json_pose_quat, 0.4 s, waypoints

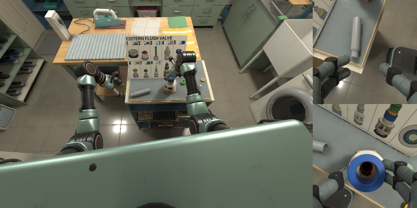R 599 -178 1019, 31 15 -94, 44 -90 0, 46, tips 0 -30 145, 12 33 146, -12 33 146. L 538 137 1035, 8 -46 -88, -99 -17 0, 46, tips 0 32 146, 12 -32 147, -12 -31 147. Base. Camera 116 -9 1659, 43 -7 -90, -15 -99 0
{"right": {"position": [0.599, -0.178, 1.019], "rotation": [0.039, -0.960, -0.220, -0.171], "gripper": 0.046, "thumb": [0.000, -0.030, 0.145], "index": [0.012, 0.033, 0.146], "middle": [-0.012, 0.033, 0.146]}, "left": {"position": [0.538, 0.137, 1.035], "rotation": [0.155, 0.743, -0.625, 0.185], "gripper": 0.046, "thumb": [0.000, 0.032, 0.146], "index": [0.012, -0.032, 0.147], "middle": [-0.012, -0.031, 0.147]}, "base": [0.000, 0.000, 0.000]}

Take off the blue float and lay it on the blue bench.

{"right": {"position": [0.615, -0.291, 1.019], "rotation": [0.046, -0.955, -0.239, -0.169], "gripper": 0.032, "thumb": [0.000, 0.002, 0.132], "index": [0.012, 0.005, 0.138], "middle": [-0.012, 0.005, 0.138]}, "left": {"thumb": [0.000, 0.031, 0.145], "index": [0.012, -0.031, 0.147]}}
